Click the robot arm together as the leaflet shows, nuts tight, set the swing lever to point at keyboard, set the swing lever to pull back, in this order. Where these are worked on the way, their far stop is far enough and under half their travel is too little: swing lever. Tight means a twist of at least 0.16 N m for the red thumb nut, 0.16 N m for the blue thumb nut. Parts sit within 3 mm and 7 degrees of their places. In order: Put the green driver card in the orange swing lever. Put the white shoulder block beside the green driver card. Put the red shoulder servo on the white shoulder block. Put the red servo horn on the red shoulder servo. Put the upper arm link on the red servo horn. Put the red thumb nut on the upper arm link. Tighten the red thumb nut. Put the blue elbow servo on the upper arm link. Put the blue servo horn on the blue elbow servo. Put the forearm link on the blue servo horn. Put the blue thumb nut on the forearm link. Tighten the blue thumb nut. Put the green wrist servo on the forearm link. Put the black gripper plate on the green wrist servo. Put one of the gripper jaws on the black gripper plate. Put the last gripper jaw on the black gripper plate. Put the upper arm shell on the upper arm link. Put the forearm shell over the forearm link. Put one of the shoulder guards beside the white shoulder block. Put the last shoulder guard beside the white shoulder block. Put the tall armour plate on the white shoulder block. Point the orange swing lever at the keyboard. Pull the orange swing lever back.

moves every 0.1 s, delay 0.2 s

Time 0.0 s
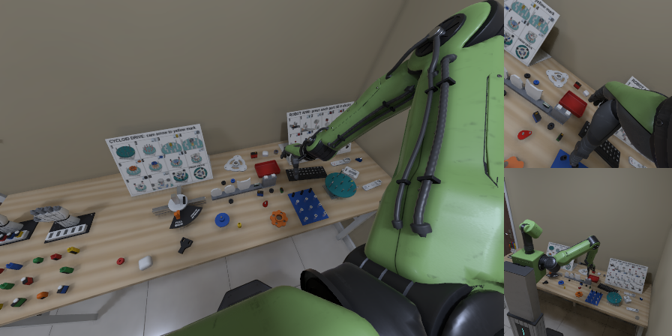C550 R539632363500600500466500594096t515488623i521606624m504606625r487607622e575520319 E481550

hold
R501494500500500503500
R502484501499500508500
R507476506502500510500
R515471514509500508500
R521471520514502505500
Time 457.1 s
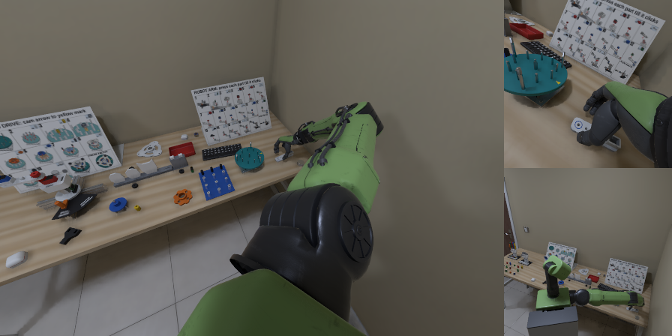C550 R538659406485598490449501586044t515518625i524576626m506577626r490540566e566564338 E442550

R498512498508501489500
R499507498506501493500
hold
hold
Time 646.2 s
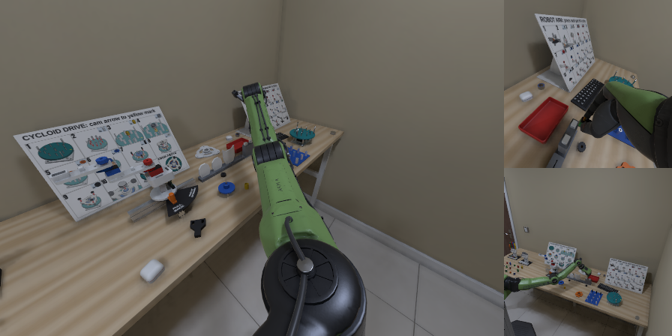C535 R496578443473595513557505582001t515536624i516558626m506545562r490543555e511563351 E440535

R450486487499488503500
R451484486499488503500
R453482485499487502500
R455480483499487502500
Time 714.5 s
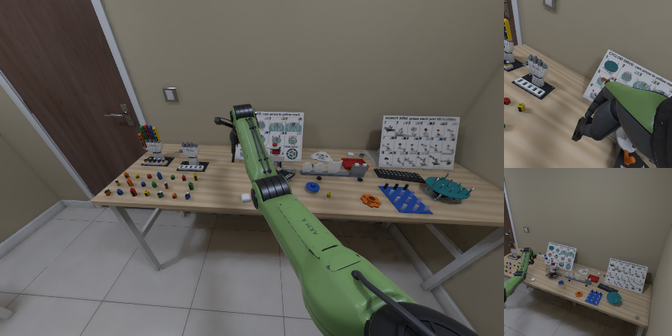C535 R476596415481598500497499600006t515532624i515562625m507544566r490542559e512579328 E475535

R468544485500496503500
R468543484500496503500
R471540484500496503500
R477535485499497503500
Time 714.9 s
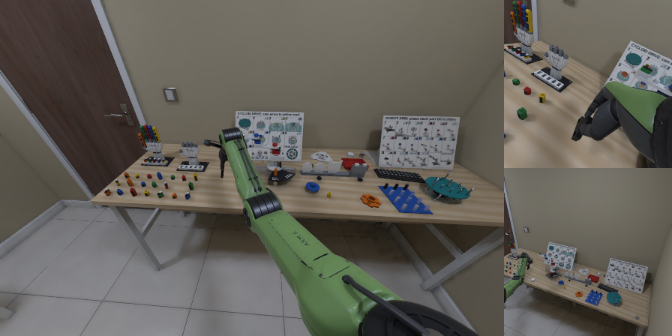C535 R462614409477597499491499600006t515532624i516562625m507545566r490542559e507591322 E475535

R485529490
R495523496500499501500
R503518499500499499500
R508514500
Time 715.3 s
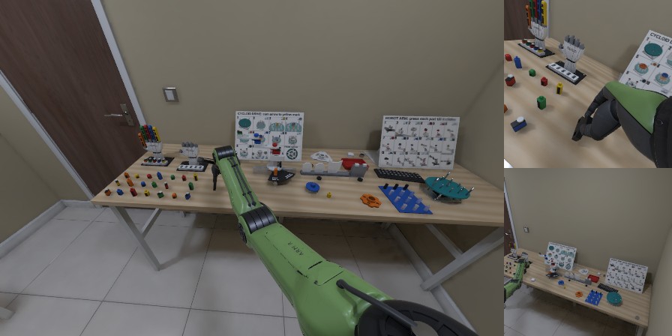C535 R456627405475597497488500599006t515532624i516562625m507545566r490542559e505597318 E475535

R510508502501500498500
R510505502
R510504501500500498500
R510505501t501505499i500495499
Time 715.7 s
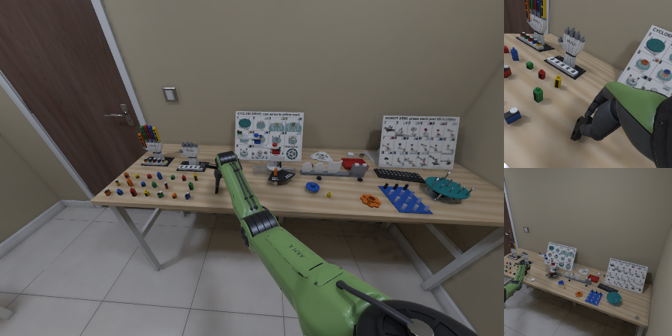C535 R459630405477597498488499599006t515533624i516562625m507545566r490542559e507599318 E475535

R510506501500500498500t501506498m500500499r500500499
R509507501500500498500t502508498i501493498m500500498r500500498
R508507501500500498500t501504499i500496499
R508507501m499500500
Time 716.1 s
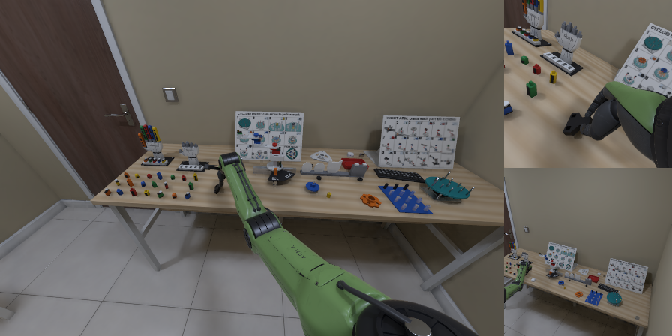C535 R464632406479598498488499599005t515533624i516562625m507545565r490542559e509601317 E475535

R508508501500500498500m500500501r500500501
R507508501m500500502
R506509501
R505509501500500499500
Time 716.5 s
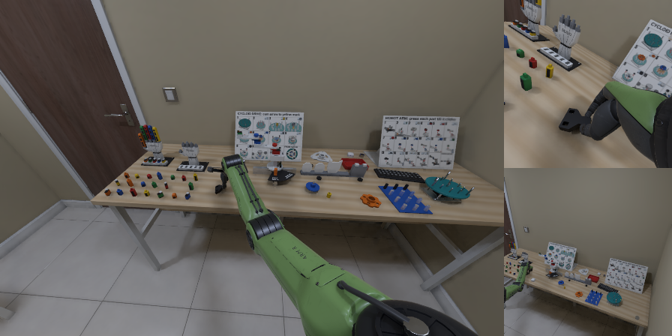C535 R467636406482598498488500599006t515533624i515562625m507544566r490542558e510602317 E475535

R504510501
R504509500
R502506500
R501502500500500500500t500503499i500497499
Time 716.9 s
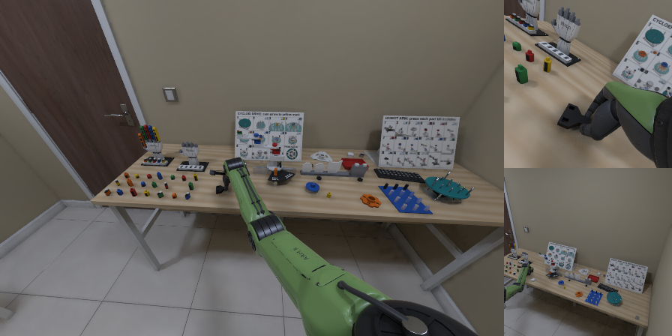C535 R468640406483598498488500599006t516533624i515562625m507544567r490542559e511603317 E475535

Rt500501500i500499500
Rt500499500i500501500
Rt500498500i500502500
Rt500497500i500503500
Rt500497500
Rt500497500m500500502r500499502
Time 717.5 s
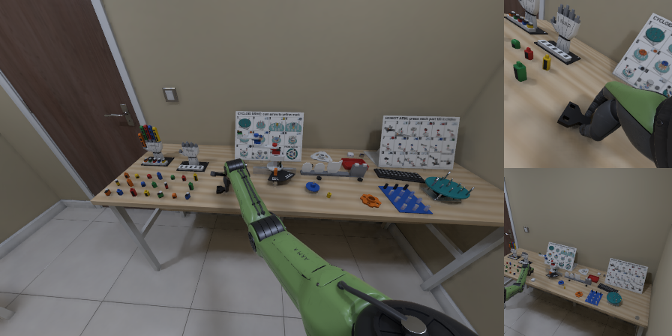C535 R469640406483598498488500599009t515531624i515565625m507545567r490542559e511603317 E475535

Rt500497500i500501500r500499505
Rm500500502r500499505
Ri500501500m500500502r500499504
Rm500500502
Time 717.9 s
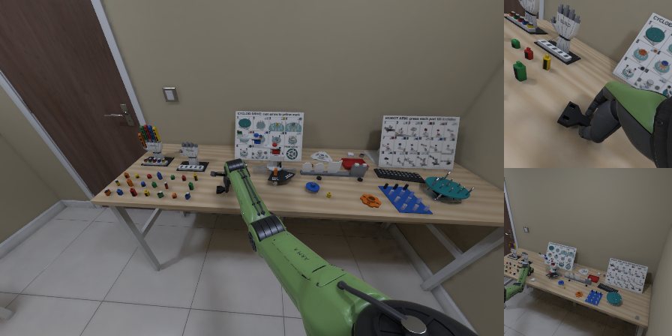C535 R469640406483598498488500599014t515527624i515567625m507544569r490541563e511603317 E475535

Rm500500502r500500502
Rm500500502
Rm500500502
Rm499500502
R500501501t500503500i500496500m499499503
Rt500504500
Ri500495500m500500501
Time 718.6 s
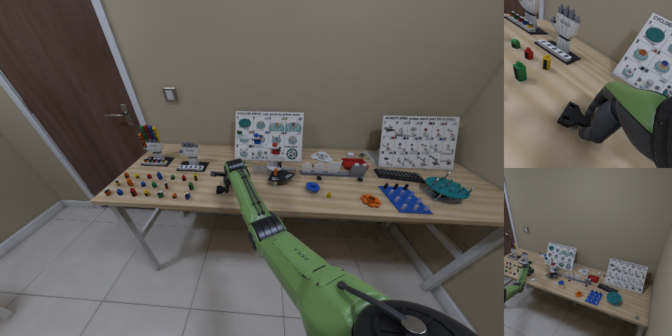C535 R469640406483598498488500599014t515527624i515567625m506544573r490541566e511603317 E475535

Rt500504500i500495500
Ri500495500
Rt500503500i500497500
Rt501509497i502490496m500500499r500500499
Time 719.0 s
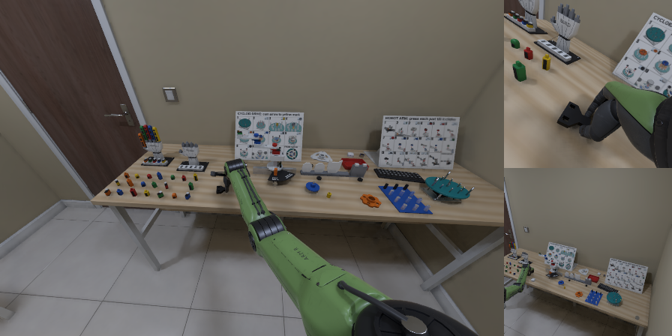C535 R469640407483598498488500599007t515531624i516562626m506544574r490541566e511603317 E475535

Rt502521492i504479491m500500497r500500497
Rt503529487i505471486
Ri505473487m500500497r500500497
Rt503528488i504472487m500500497r500500497
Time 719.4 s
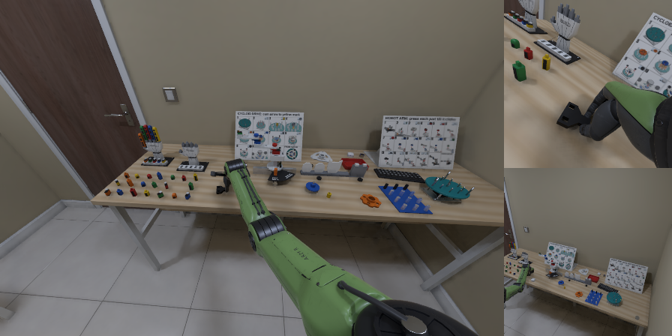C535 R469641407483598498488500599004t516532624i517560625m506544572r490541564e511603317 E475535

Rm500500497
Rt504528488m500500497r500500497
hold
R500496499m500500497r500501497e500496500
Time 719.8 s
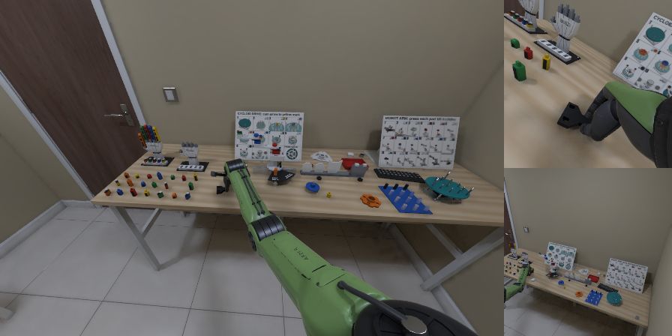C535 R469641407483598498488500599004t515533624i516560625m506544569r490541561e511603317 E475535

R500492499e500492500
R499490500m500500497r500501498e500490500
hold
hold
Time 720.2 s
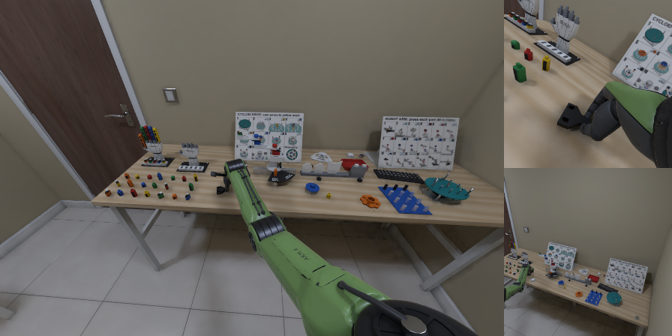C535 R469641407483598498488500599004t515533624i516560625m506544565r490542557e511603317 E475535

Rm500501498r500501499
hold
hold
R500489500
